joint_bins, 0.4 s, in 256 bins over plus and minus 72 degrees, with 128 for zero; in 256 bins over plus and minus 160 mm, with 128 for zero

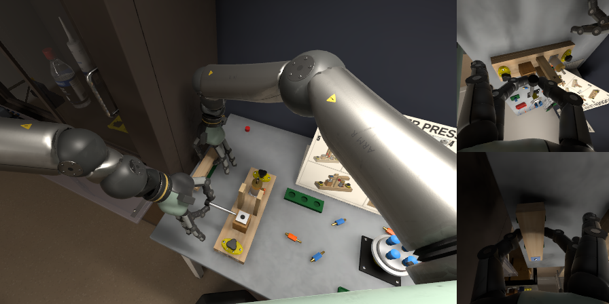R joints 93 -8 -132 49 -56 43 -86, 591 20 43, -23 13 -97, -49 -87 0, 29, tips 0 -24 144, 23 86 142, 0 23 146, -23 78 145. L joints 104 44 -123 137 -31 -14 -45, 381 25 142, 12 -57 -81, 78 -45 43, 12, tips 0 16 144, 23 -84 143, 0 -13 145, -23 -80 145. Torso joints 797. Base. Camera 131 -5 666, 61 -6 -79, -9 -100 0

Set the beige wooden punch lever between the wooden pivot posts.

144 135 134 146 122 125 127 29 128 128 128 128 128 128 128 128 128 128 128 128 128 128 128 128 128 128 128 0 128 128 128 128 128 128 128 128 128 128 128 128 128 128 128 128
